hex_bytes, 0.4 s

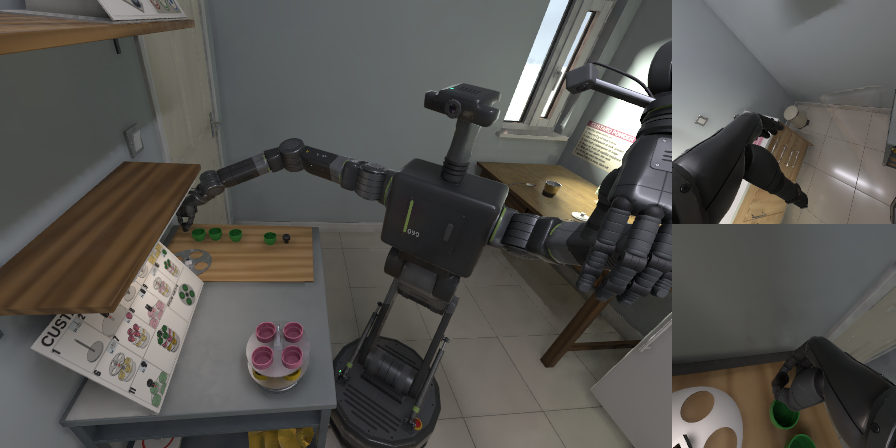R -513 700 959, -14 96 -23, -86 -1 51, 7, tips 15 32 124, 15 63 125, 7 45 63, -10 41 57, -22 41 51. L 317 203 275, 0 100 -1, 56 0 83, 96, tips 15 12 123, 21 -106 124, 4 -106 125, -13 -107 122, -28 -104 102. Base. Camera 783, 5 56 83, 100 -9 0

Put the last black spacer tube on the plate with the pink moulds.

9AD3908548608146ACFFF8008008008008008008008008007FD8107F78008008007FF7FC802800800800000800800800800800800800800800800800800800800800800800800
